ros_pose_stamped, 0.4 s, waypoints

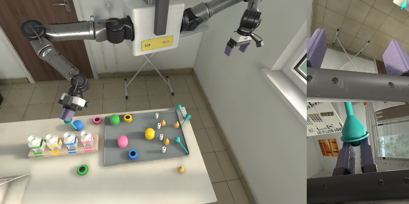R 368 -575 281, 66 -59 -46, 67 74 0, 12. L 355 346 428, 0 0 -100, 0 -100 0, 94. Base. Camera 931 -425 940, -58 30 -76, 40 92 5
right_pose: {position: {x: 0.3683, y: -0.5751, z: 0.2814}, orientation: {x: 0.308, y: 0.798, z: -0.185, w: 0.483}}
right_gripper: {position: 0.0119}
left_pose: {position: {x: 0.3549, y: 0.3460, z: 0.4283}, orientation: {x: 1.000, y: 0.001, z: 0.001, w: 0.001}}
left_gripper: {position: 0.0940}
base: {forward: 0.0000, left: 0.0000, turn_left: 0.000}

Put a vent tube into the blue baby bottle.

right_pose: {position: {x: 0.3578, y: -0.6147, z: 0.2720}, orientation: {x: 0.216, y: 0.784, z: -0.154, w: 0.562}}
right_gripper: {position: 0.0072}
left_pose: {position: {x: 0.3550, y: 0.3463, z: 0.4289}, orientation: {x: 1.000, y: 0.001, z: 0.000, w: 0.000}}
base: {forward: 0.0000, left: 0.0001, turn_left: 0.000}
